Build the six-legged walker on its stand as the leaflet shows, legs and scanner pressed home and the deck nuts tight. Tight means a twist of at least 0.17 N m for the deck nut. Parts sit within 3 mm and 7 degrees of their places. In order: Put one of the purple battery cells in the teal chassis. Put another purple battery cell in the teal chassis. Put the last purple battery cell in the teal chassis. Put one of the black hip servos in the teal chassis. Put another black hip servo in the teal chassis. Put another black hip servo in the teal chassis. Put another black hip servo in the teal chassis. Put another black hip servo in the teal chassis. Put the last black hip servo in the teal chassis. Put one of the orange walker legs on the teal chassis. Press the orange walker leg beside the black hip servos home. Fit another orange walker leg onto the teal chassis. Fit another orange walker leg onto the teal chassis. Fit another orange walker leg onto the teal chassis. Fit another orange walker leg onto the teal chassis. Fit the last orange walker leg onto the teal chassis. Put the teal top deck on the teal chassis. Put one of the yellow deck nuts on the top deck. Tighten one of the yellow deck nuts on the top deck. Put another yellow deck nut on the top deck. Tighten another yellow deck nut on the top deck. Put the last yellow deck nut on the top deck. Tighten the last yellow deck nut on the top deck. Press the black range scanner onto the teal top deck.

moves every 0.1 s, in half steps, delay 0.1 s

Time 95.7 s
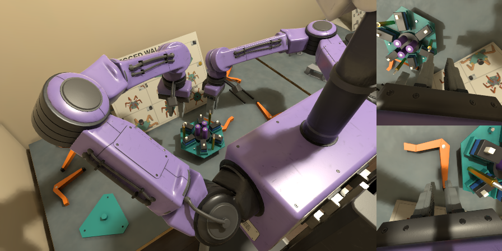C550 R517668410493599488450486414024e605600428 L483640379500600501403499524024e453559308

R487514493497514501500 L351502411497554501500e438574370
L358510416497550501500e453580382
L372522425497544501500e467576401
L407536446497530501500
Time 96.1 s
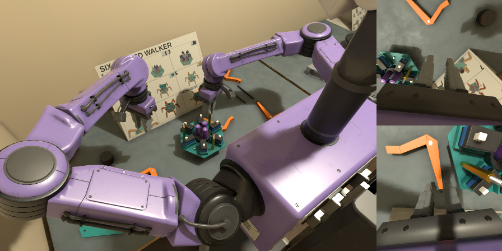C550 R515671408491599487442484420024e601602428 L457640364500600501415500552024e441571285

L444544467
R502500501 L476536485
hold
hold
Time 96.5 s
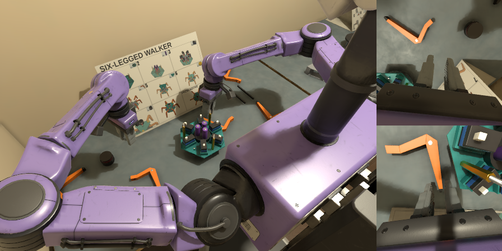C550 R515671408491599487442484420024e601602428 L448647359500600500420500560024e438580277

L499500497
hold
R500504500
R499522497
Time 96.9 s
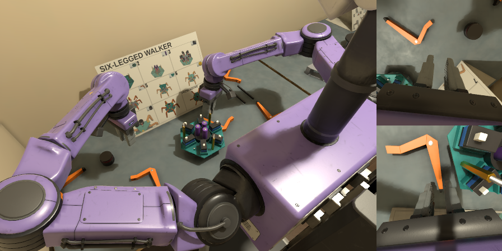C550 R515671408491599487442484420024e602602428 L447647359500600500420500560024e438580276

R498540493
R498548493
R498544495
R499532497
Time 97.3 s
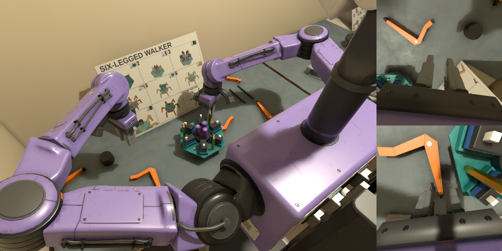C550 R514677407491599487442484420024e600604428 L447647359500600500420500560024e438580276

R499520497
hold
hold
hold
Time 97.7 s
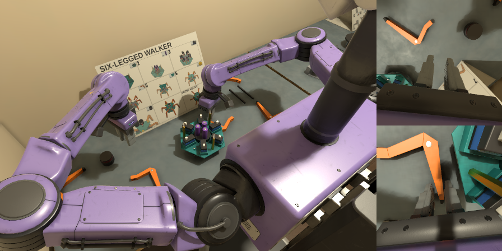C550 R514681407491599487442484420024e599606427 L447647359500600500420500560024e438580276

R500500500500500500482
hold
hold
hold
hold
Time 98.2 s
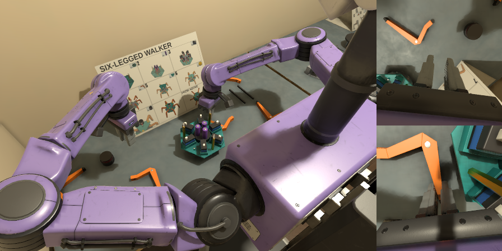C550 R514680407491599487442485420012e599605427 L447647359500600500420500560024e438580276

hold
R500468500e508490503 L531486509500484500520
R500430500500500500500e508470501 L565470521500466500500e502482511
R499384502e511446500 L605450533500448500500e524432551
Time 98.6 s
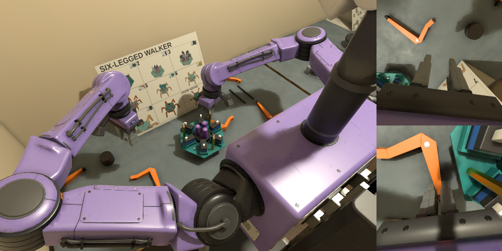C550 R514678407491599487442484420012e599605427 L450646359500600500418500557044e438579277

R502360501e510430497 L630440540500436500500e542408568
R501348498497502501500e511426493 L641432546500428500500e560386576
R499356496492510504500e516434491 L647432546500424500500e572396578
R494388492478530514500e537464496 L648432548501424498500e585400577
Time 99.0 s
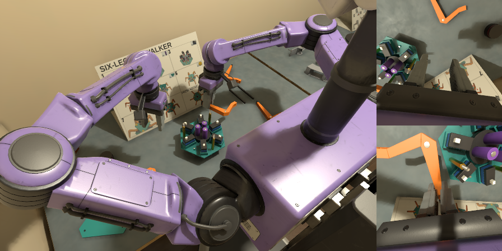C550 R514654407490599487442484420011e602595427 L471636366499600500402499522044e444565287

R491426488462552525500e561500502 L648432548501424498500e600406571
R489454488447566530500 L650432549501424498500e610414566
R491464488437568529500 L650432549501424498500e619426559
R492464487431566527500 L643434546503430499500e618438550
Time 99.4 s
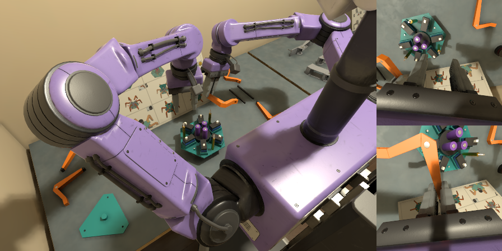C550 R512641405471591471425460447011e610592427 L497624374499600499403499476044e461549300

R490464481426564523500 L628440541503436499500e601458544
R491468478421560519500 L601452532501448498500e570478537
R492476474418554516500 L575466522501462498500e547490529
R494488475413548512500 L541480515501478498500
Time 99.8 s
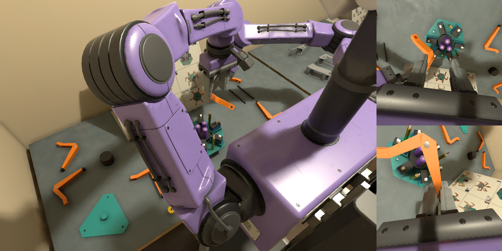C550 R511635402445568451422438500011e623599426 L518614381499600499418499443044e479540308

R493496476409542510500
R495504477406536507500
R496506482406530507500
R500508483404522507500 L500500500
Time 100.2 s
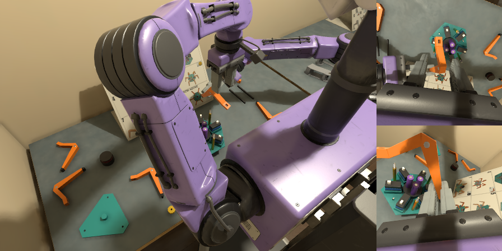C550 R510634398428534439432448551011e632609424 L522612382500600500422500437044e483539310

R501508485407516505500e514582479
R501506492435508505500e510560484
R501502498465504503500
hold
